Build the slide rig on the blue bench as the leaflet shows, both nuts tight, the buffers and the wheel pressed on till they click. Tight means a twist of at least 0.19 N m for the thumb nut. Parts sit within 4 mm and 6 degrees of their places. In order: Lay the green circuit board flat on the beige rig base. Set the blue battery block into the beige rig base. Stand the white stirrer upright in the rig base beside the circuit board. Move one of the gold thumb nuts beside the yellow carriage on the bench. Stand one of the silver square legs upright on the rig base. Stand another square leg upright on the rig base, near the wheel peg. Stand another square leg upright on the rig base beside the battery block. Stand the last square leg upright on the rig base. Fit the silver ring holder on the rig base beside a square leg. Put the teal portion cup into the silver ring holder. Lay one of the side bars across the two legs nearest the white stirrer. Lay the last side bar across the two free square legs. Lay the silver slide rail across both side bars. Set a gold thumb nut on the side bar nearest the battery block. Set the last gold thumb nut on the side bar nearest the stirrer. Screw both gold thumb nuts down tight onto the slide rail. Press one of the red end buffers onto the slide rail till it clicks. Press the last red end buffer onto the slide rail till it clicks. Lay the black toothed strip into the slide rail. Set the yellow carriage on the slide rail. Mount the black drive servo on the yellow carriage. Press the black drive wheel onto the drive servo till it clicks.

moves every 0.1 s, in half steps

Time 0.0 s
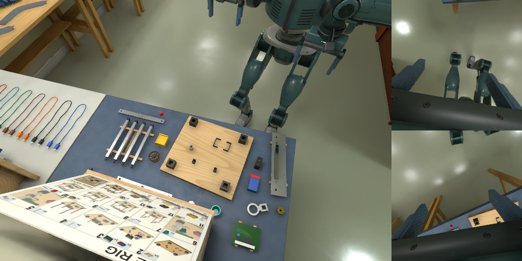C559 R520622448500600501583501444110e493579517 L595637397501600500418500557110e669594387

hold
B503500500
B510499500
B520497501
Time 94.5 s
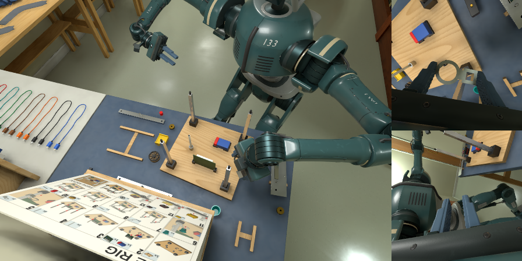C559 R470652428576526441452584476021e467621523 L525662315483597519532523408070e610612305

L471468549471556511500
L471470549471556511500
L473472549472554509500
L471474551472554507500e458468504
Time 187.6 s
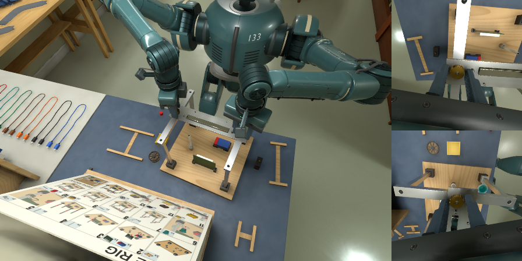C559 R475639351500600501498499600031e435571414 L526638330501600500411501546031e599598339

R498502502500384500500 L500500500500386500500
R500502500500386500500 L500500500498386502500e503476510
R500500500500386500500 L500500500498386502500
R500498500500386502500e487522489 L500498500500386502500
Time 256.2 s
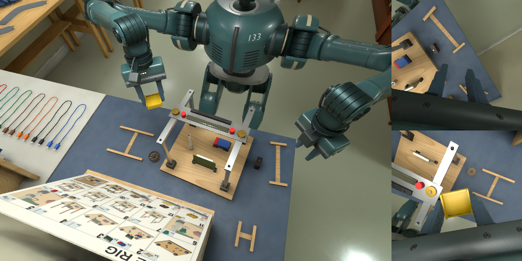C559 R462625352503598483403499477046e415590422 L567637313500600500541500409033e630597352

R600476465496546502500e563442441
R604492463496546500500e569448441
R606498463496546500500e577454440
R606502463494544500500e581460442
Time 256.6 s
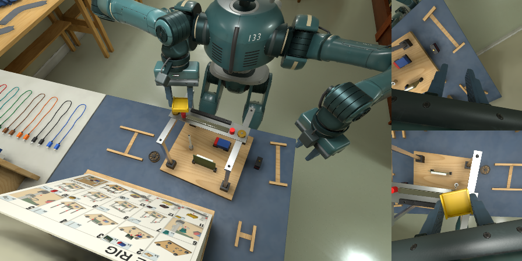C559 R484623345496598480401498510046e430579409 L567637313500600500541500409033e630597352

R602508465492544500500e585466446
R584524470492540500500
R559538479492534498500
R529544489496522498500
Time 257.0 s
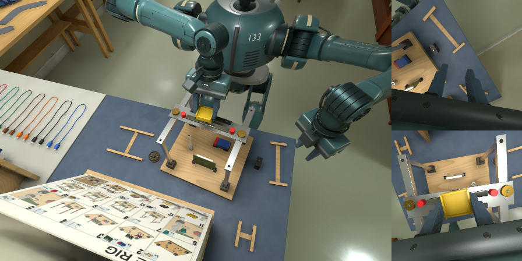C559 R500629340491597477407500536046e445574400 L567637313500600500541500409033e630597352

R508540496498512500500
R500524498
hold
hold
hold
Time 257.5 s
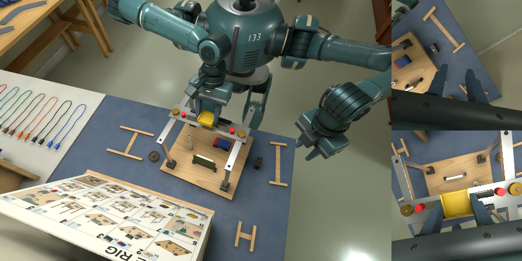C559 R501633339490597477408499539046e446575398 L567637313500600500541500409033e630597352

R500500502496500502500
R500504502488500505500
R502504504484500507500
R502504506484500507500
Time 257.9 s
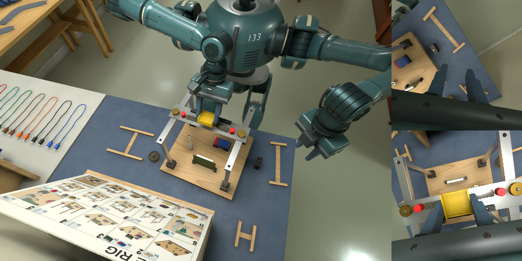C559 R501634340486594468408500539046e446573399 L567637313500600500541500409033e630597352

R502504504484500507500
R500508502488500507500
R500508500492500504500
R498504498
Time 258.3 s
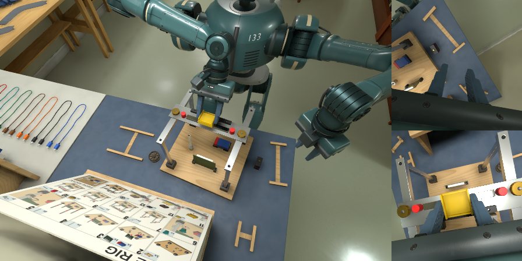C559 R501636340483590461408500539046e447572401 L567637313500600500541500409033e630597352

R498502496504500498500
R498504496514500493500
R500506496523500489500
R498508498523500489500
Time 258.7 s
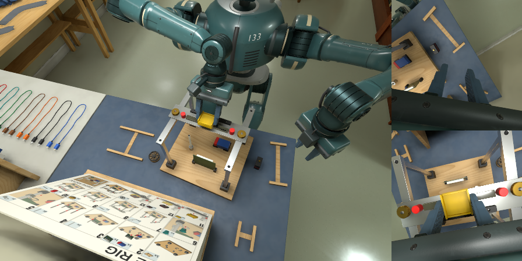C559 R501636340488595471408500539046e446574399 L567637313500600500541500409033e630597352

R500514500518500491500
R500500500498500500500
R500494498490500505500
hold
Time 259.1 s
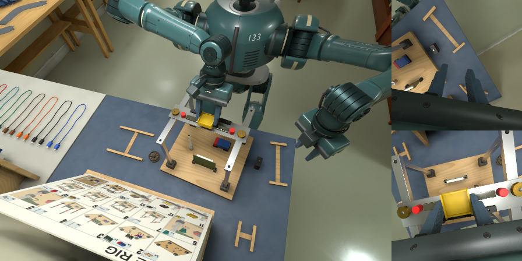C559 R501636340488595471408500539046e446575399 L567637313500600500541500409033e630597352

hold
hold
hold
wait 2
R500498500
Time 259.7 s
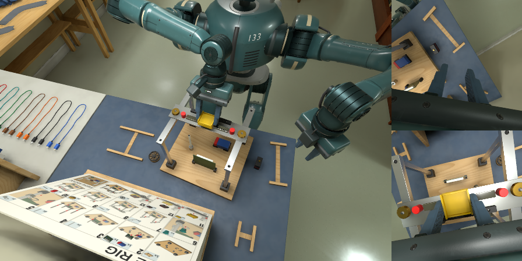C559 R501636340487595471408500539046e446575399 L567637313500600500541500409033e630597352

R500494500
R500492500
R500492500
hold
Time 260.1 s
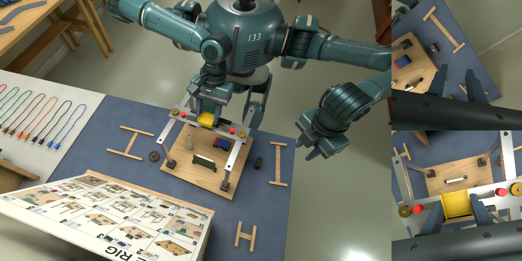C559 R501635340487595471408500539046e446574399 L567637313500600500541500409033e630597352

hold
hold
R500500502498500502500
R500500504492500504500
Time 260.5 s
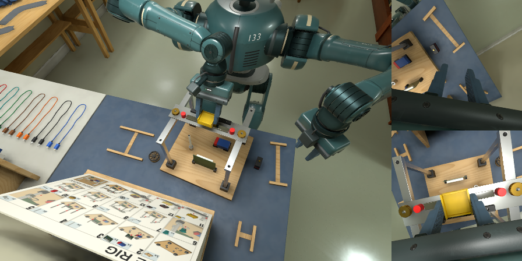C559 R501634340487595470408499539046e446574399 L567637313500600500541500409033e630597352

R500500504490500505500
R500500504490500505500
R502504502490500505500
R502506502490500505500
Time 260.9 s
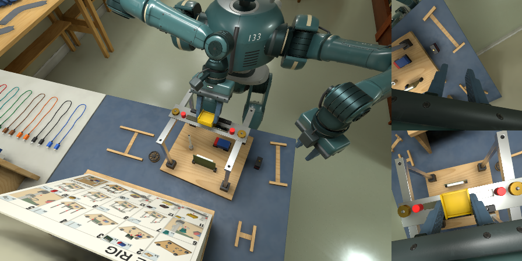C559 R501635340483591463408499539046e447572401 L567637313500600500541500409033e630597352

R500506500492500504500
R498504498
R496504496506500496500
R498506496516500493500
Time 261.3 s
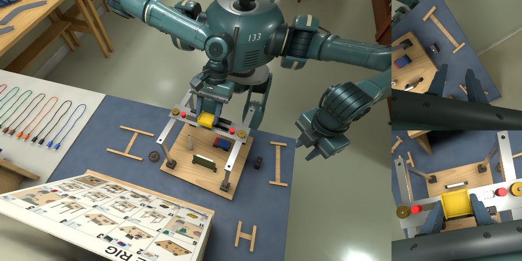C559 R501636340484592463408499539046e447572401 L567637313500600500541500409033e630597352

R498506496523500489500
R500508498521500489500
R502508500516500491500
R502506502
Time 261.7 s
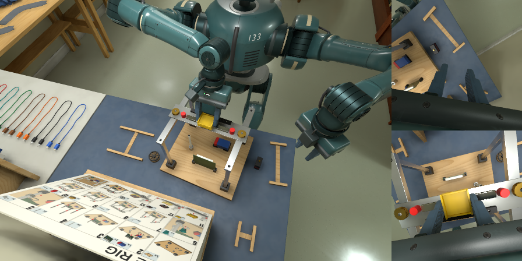C559 R501637340490597477408500539046e445576397 L567637313500600500541500409033e630597352

hold
hold
hold
hold
R500502500502500500510
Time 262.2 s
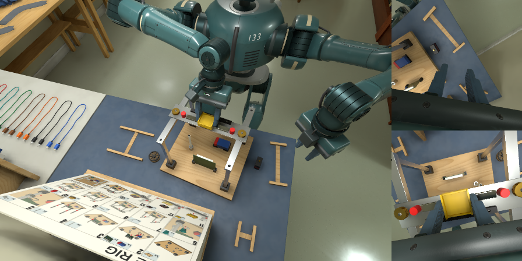C559 R501638340490597477408500539048e445576397 L567637313500600500541500409033e630597352

hold
hold
hold
hold
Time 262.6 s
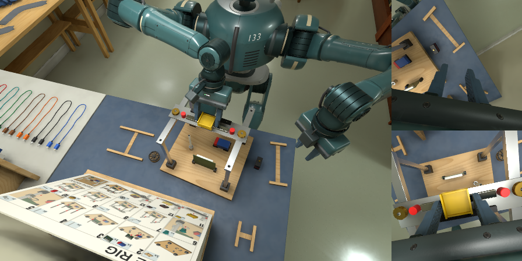C559 R501638340490597477408499539056e446577397 L567637313500600500541500409033e630597352

hold
R498478506 L496520504504510506525
R491460514 L493544510505520514500
R455460520 L491566516509530522500
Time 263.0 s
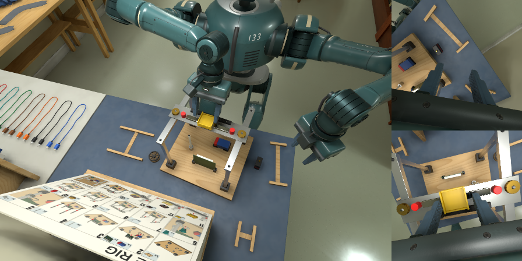C559 R499633342490597477408500539056e445575399 L566643315493600503533505406053e632600352

R415476526 L487576517509536528500
R382490528e418512568 L483584519508540532500
R374498530 L485586519506542536500
R372500532 L487588519504542538500
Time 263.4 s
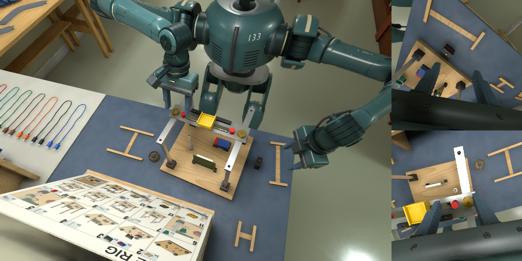C559 R475630347490597477408500539056e429578411 L563660318472595514501514401058e639611354

R372504532 L487588519502542538500
R372510528 L485586519500540538500
R376518528500500502500e446544571 L485584519498538540500
R389526526e457542566 L485580519496534540500
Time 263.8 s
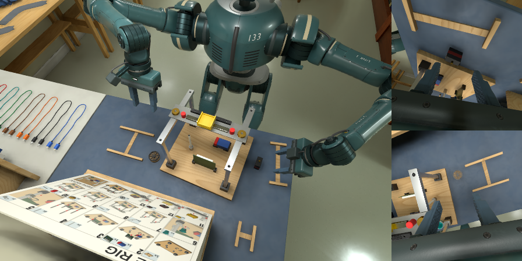C559 R448633352490597477408500539056e415587426 L559678322451584524470510405058e643622357

R407530523 L487572517494530536500
R431526517 L485556515495520524500
R451520510 L483542511495510514500e496510496
R474512505 L488522507498504506500
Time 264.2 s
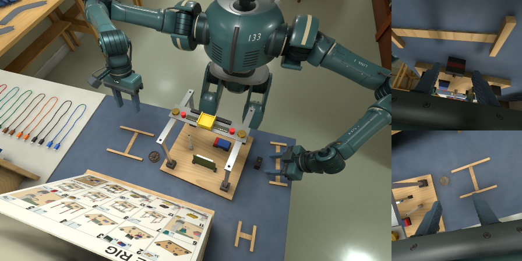C559 R435638355489597477408499539056e409595435 L556689325442576528458500409058e644627357

R490504501
hold
hold
hold
L494508502
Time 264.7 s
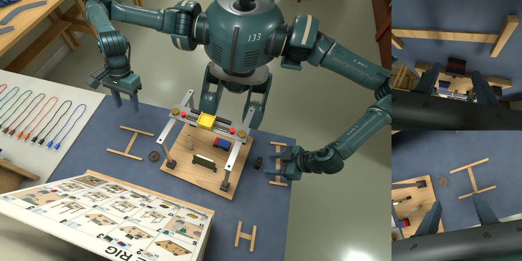C559 R434638355489597477408499539056e408595436 L556689325441576528457500409058e643627357

L486518505500502500500
L480526509
L479528511
L483524511
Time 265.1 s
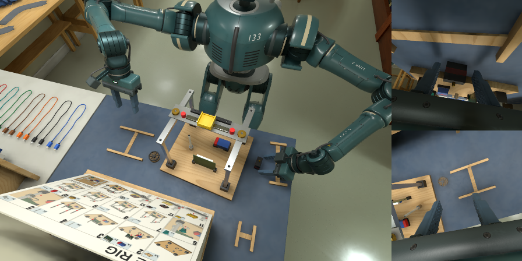C559 R434638355489597477408499539056e409595436 L552695327442576529457501410058e641629355

L488516507
hold
L498502500
hold
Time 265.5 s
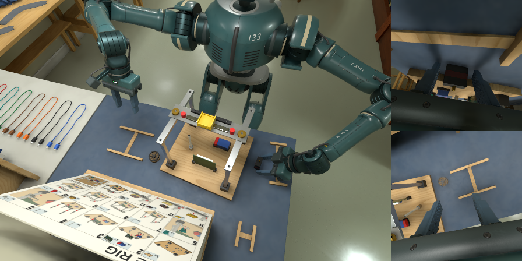C559 R434638355489597477408499539056e409595436 L550696328442576528457500410058e640629354

L500500500500500500460
L500500500500500500460
L500500500500500500460
L500500500500500500460
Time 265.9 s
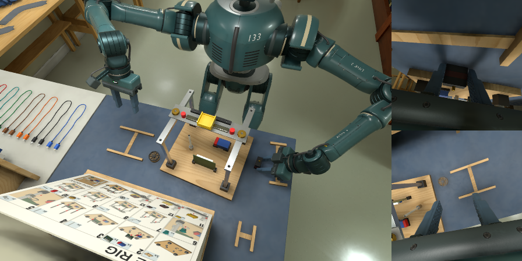C559 R434638355489597477408499539056e409595436 L550696328442576528457500410039e640629354

L500500500500500500490
L500500500500500500490
L500500500500500500490
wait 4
L500476500498500502500
L500450498494502502500
L500428496480508503500
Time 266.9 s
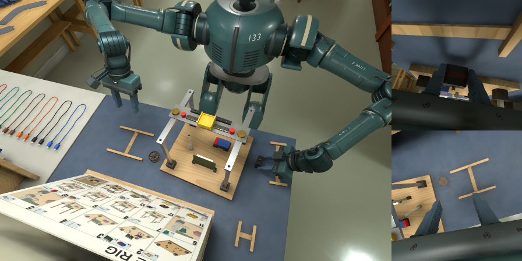C559 R435638355489597477408499539056e409595436 L550691328441576527456498410039e641628355

L500414496466516504500
L500404496458520506500
L500400494454522504500
L500398492452524502500e515470519
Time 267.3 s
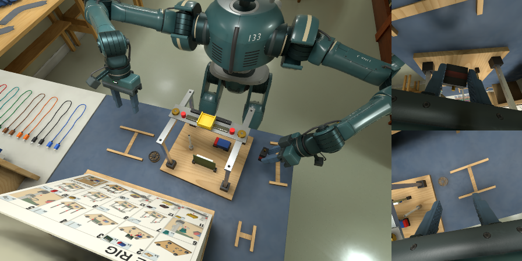C559 R435638355489597477408499539056e409595436 L551672327442581512445472421039e646623360

L500400494452524500500e509470514
L498400494452526498500e509470512
L500400494452524496500e502478506
L498398494452524492500e500474502
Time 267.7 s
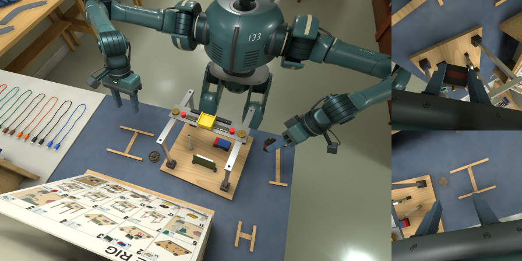C559 R434638355489597477408499539056e408595436 L551651325444583493432450446039e648617363

L496400496452524490500
L482402499453524488500
L466410504453524486500
L445428513455524484500
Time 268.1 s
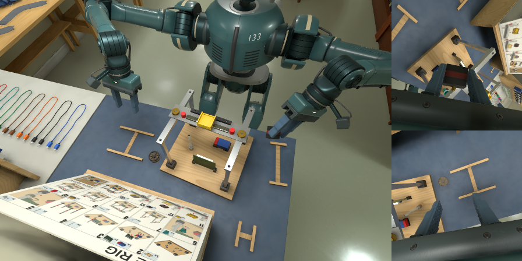C559 R435638355489597477408499539056e409595436 L548631325449582473420444478039e644610360

L427448522455524482500e438440463
L412470528455522480500e424436460
L406486529457522478500e410436459
L406494529457522476500e398438465
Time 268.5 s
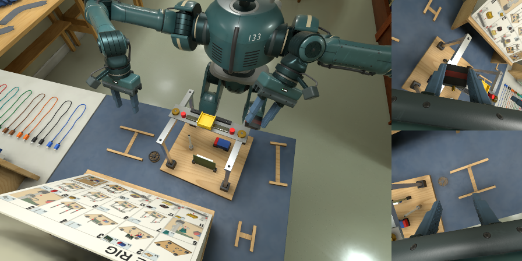C559 R434638355489597477408499539056e409595436 L531624330456578455411455509039e629597351

L408496529457520474500e387436472
L408498529459520472500e379438484
L408498529461518472500
L416502528463516472500
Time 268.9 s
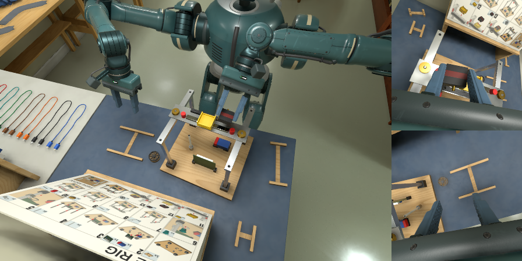C559 R434638355489597477408499539056e409595436 L512623336464571439407481532039e603584347

L427502524469514474500
L449512517479510481500
L471520511489506489500
L490518503
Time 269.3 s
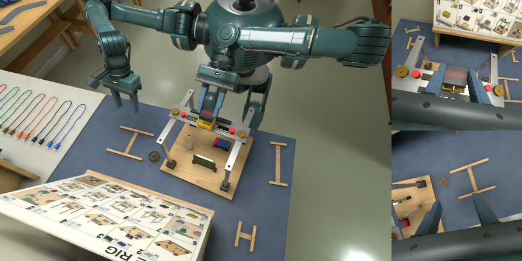C559 R434638355489597477408499539056e409595436 L500626339469565430409500540039e586579348

hold
hold
hold
hold
L500502500496498496500
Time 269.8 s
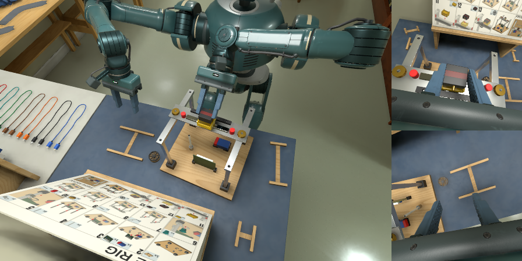C559 R434638355489597477408499539056e408595436 L500627339470565430409501541039e585579348

L500504502495498490500
L498504504493498488500
L498504502493498488500
L500506500495498490500
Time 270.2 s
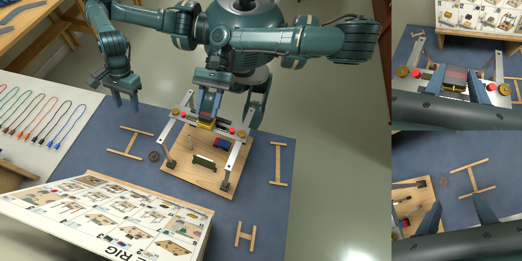C559 R434638355489597477408499539056e408595436 L500627340476563426409511539039e581577350

L500508500496500494500
L498508502
L496504502502500500500
L498504502508500506500
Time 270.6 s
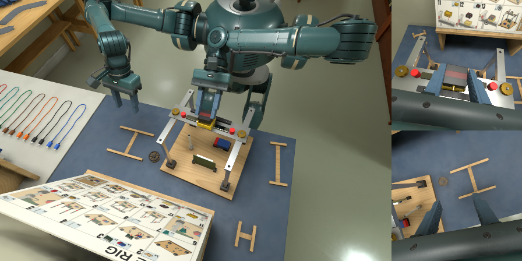C559 R434638355489597477408499539056e408595436 L499629340477564427409512539039e579577350

L500504498513500511500
L502506496520500509500
L502506496522500505500
L500506496516500503500
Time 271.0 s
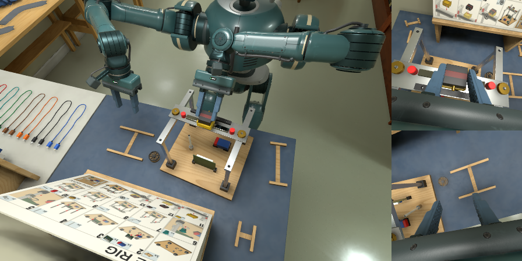C559 R435638355489597477408499539056e408595436 L499630339473572436408502540039e583580347

L498504494
L498502498492500504500
L500502502484500507500
L504502504486500507500
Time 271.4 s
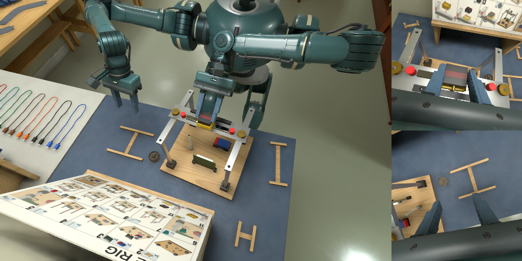C559 R434638355489597477408499539056e408595436 L499631339471567431408501540039e583581347

L508504502490500505500
hold
hold
hold
L500504500500500500510
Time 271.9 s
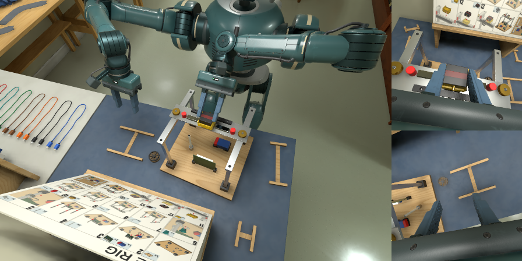C559 R434638355489597477408499539056e408595436 L500631339470564429408501540039e584580347

hold
hold
L500500500
hold
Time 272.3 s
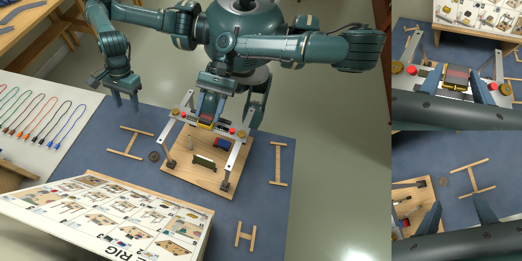C559 R434638355489597477408499539056e408595436 L500631339470564429408501540049e584581347

hold
R502520494496488498504 L509486512
R505542490492476496500 L525472521
R509562486490464493500 L552464501e560484511
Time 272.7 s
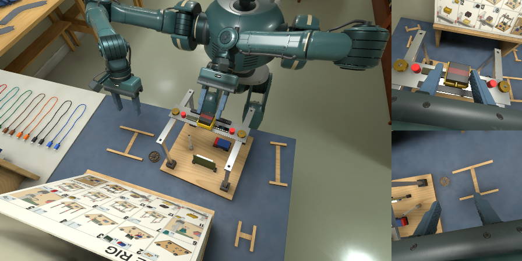C559 R435642354493596474405501532060e407598437 L502628341470564429408501540049e586579348

R511572481486456493500 L578466466
R513582477482452493500 L597468439
R511584479478450493500 L604472429
R511584481476450495500 L602472429500498498500
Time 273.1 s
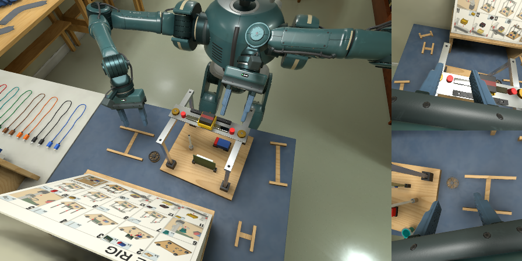C559 R438659350509593463400508498060e404608440 L521622332469564429408500540049e610583350

R511586481474450497500e493540514 L602474427
R513582479474452499500 L591476435
R511582479472452499500 L583480440
R511574481472458499500 L560484457
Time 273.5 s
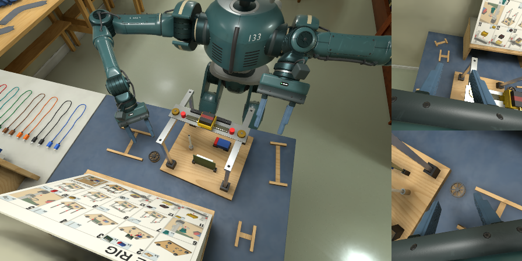C559 R441676346526584453408507461060e402616442 L541616318470564429408501540049e632593355

R509570480474464501500 L542490470e537518520
R511556481480474501500 L521494483
R511540483490486501500
R507520488496494500500 L500498500500500500500
